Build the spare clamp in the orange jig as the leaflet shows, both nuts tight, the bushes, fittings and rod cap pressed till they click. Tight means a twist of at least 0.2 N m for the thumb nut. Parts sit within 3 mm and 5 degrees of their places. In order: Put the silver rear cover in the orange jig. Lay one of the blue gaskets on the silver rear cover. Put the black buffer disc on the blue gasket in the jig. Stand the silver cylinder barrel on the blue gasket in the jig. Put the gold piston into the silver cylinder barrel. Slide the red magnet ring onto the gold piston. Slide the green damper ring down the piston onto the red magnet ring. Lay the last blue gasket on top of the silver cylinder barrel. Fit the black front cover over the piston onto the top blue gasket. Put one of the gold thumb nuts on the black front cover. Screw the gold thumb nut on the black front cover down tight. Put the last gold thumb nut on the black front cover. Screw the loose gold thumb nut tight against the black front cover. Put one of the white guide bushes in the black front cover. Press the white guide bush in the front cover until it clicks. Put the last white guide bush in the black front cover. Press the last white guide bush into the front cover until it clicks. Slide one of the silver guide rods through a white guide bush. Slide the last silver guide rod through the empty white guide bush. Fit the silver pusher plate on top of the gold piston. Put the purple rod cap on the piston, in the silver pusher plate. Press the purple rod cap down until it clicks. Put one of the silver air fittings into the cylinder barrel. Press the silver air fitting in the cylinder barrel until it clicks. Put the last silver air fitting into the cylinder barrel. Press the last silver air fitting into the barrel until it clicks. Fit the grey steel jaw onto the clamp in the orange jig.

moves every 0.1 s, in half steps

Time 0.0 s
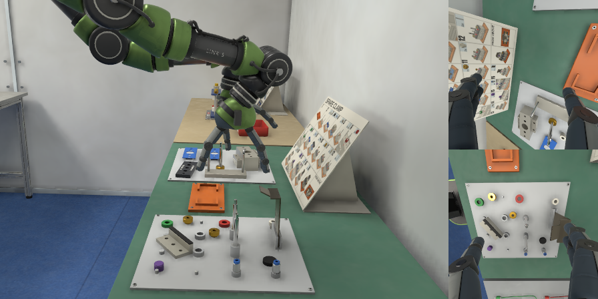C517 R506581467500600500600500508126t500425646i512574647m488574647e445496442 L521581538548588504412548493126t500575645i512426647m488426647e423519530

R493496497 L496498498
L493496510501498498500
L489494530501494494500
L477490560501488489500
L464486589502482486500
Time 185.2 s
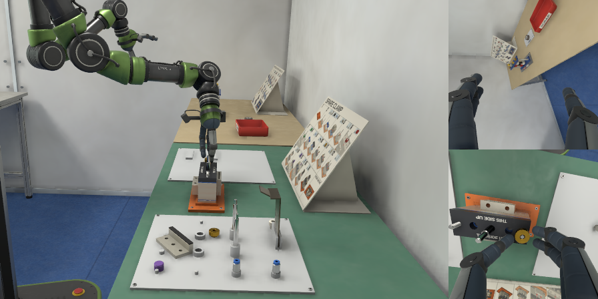C517 R491598542500600501476499597030t500476646i512523647m488523646e407526526 L419535707556550566468587462126t500575645i512426647m488426647e344535619

R497498496500368498500
R497498496500370498500
R497498496500370498500
R499500496500374498500
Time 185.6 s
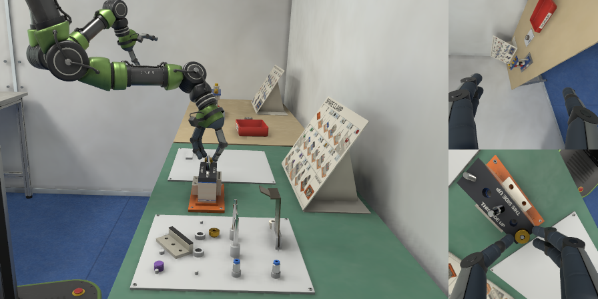C517 R491598542499600500412499548030t500476646i512523647m488523646e396531520 L419535707556550566468587462126t500575645i512426647m488426647e344535619

R500504498502394498500
R502508498502418498500
R502510498502446498500
R500510498502466498500
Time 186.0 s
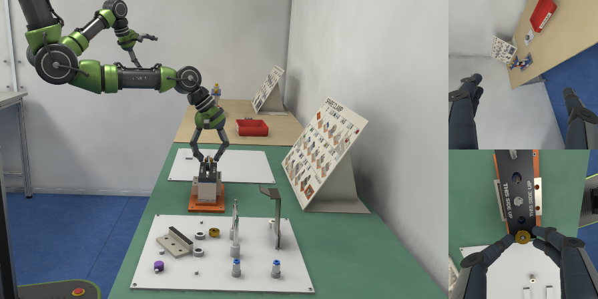C517 R491599542499600499400499501030t500476646i512523647m488523646e392532517 L419535706556550566468587462126t500575645i512426647m488426647e344535619

R498508498502482498500
hold
R498500498
hold
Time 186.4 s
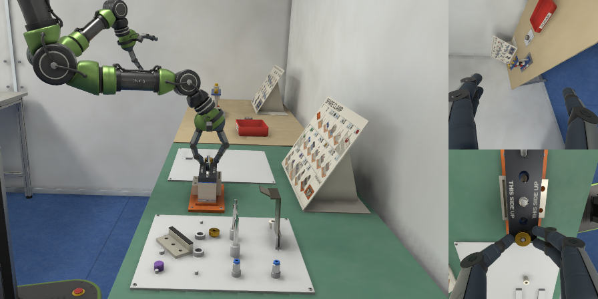C517 R491601542500600500400500490030t500476646i512523647m488523646e391532516 L419535707556550566468587462126t500575645i512426647m488426647e344535619

hold
hold
Rt500506500i500495500m500496500
R498498500500502500500
R498498500500504500500t500506500i500495500m500496500
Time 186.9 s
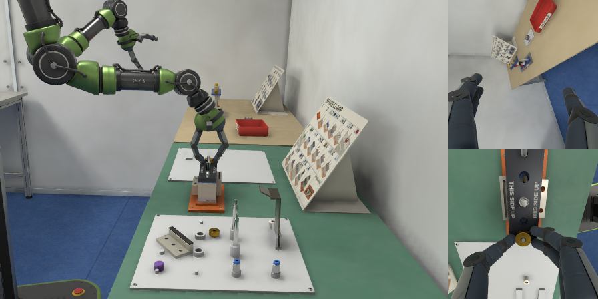C517 R491600542500600500400500491023t500480646i512519647m488520646e391532516 L419535707556550566468587462126t500575645i512426647m488426647e344535619

Rt500501500i500495500m500495500
R498498498500504500500i500495500
R498498498500506500500t500500499i500495500m500496500
R498498498500514500500i500499500m500495500
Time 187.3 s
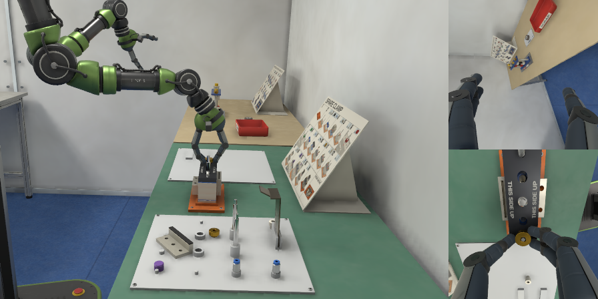C517 R491600542500600500400500494020t500479646i512516647m488516647e391532516 L419535707556550566468587462126t500575645i512426647m488426647e344535619

R498500500500524500500m500495500
R498500500500546500500t500506498i500496498m500498499
R500500500500566500500t500513495i500490496m500493496
R500498498500590500500t500517493i500487495m500490495
